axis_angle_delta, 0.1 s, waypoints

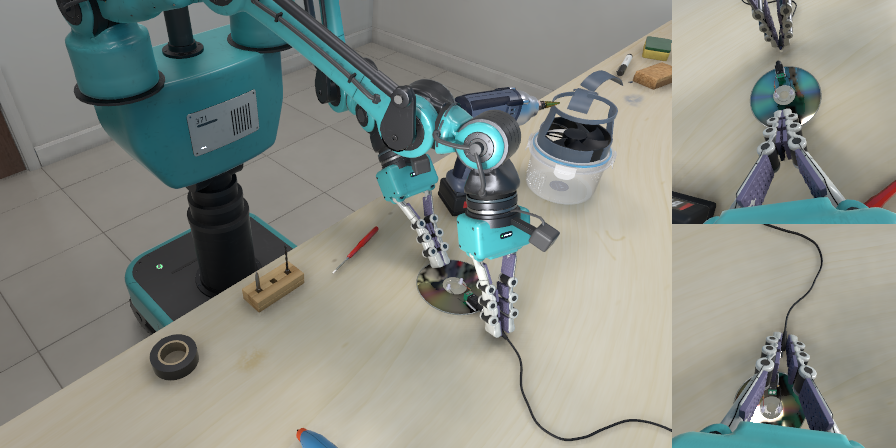R 841 -49 791, 35 -13 -93, -36 -93 -1, 8. L 693 3 780, 69 -16 -71, -23 -97 0, 0. Camera 1045 -560 1378, -56 53 -64, 69 72 0

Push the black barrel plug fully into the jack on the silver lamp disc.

right position: -0.7 1.0 -0.6; rotation: -0.10 0.09 0.99 5.0; gripper: 0.0
left position: 0.1 0.0 -0.9; rotation: 0.18 0.95 0.25 1.3; gripper: 0.0
